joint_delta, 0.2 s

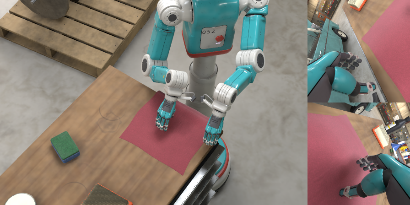R joints 16 20 -8 122 -5 -104 41, 342 -210 30, 2 -2 -100, 82 -57 3, 52, tips 10 0 83, 14 62 84, 3 62 83, -8 62 80, -19 63 70. L joints 61 -10 -43 58 27 -72 10, 435 -88 58, 0 0 -100, -82 57 0, 42, tips 10 -5 82, 14 -57 83, 3 -57 83, -8 -57 80, -19 -58 72. Torso joints 495. Camera 1287 -394 1522, -57 8 -82, 16 99 -1

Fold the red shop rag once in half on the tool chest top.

R460520543540515487501495t500503499i500496499m500496500r500496500l500498501 L509491462473530532498501t500500500i500500500m500499500r500500500
